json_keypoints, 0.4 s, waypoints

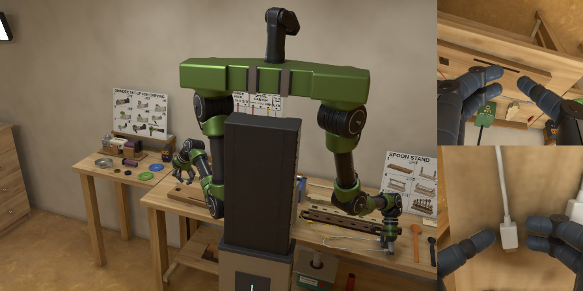R 377 -491 853, 7 -3 -100, 99 16 6, 30, tips 0 -24 130, 12 23 131, -12 23 131. L 326 449 1087, 31 3 -95, -9 100 0, 15, tips 0 17 145, 12 -16 146, -12 -16 146. Base. Camera -1201 -209 2030, 87 28 -42, 30 -95 0
{"right": {"points": [369.5, -487.9, 972.6, 352.9, -495.1, 851.4, 402.1, -487.3, 854.4], "thumb": [0.0, -23.8, 129.8], "index": [11.5, 23.2, 130.7], "middle": [-11.5, 23.1, 130.7]}, "left": {"points": [289.0, 445.4, 1201.4, 324.7, 466.3, 1087.4, 327.8, 431.2, 1087.4], "thumb": [0.0, 16.6, 145.1], "index": [11.5, -15.9, 146.4], "middle": [-11.5, -15.6, 146.4]}, "base": [0.0, 0.0, 0.000]}

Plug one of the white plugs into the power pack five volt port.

{"right": {"points": [369.3, -488.2, 967.5, 356.2, -495.0, 846.5, 398.5, -488.2, 849.2], "thumb": [0.0, -19.0, 129.7], "index": [11.5, 18.2, 130.6], "middle": [-11.5, 18.1, 130.7]}, "left": {"points": [288.8, 446.1, 1201.2, 324.4, 467.2, 1087.2, 327.6, 431.5, 1087.2], "thumb": [0.0, 16.8, 145.2], "index": [11.5, -15.6, 146.3], "middle": [-11.5, -16.1, 146.3]}, "base": [-0.1, 0.0, 0.000]}
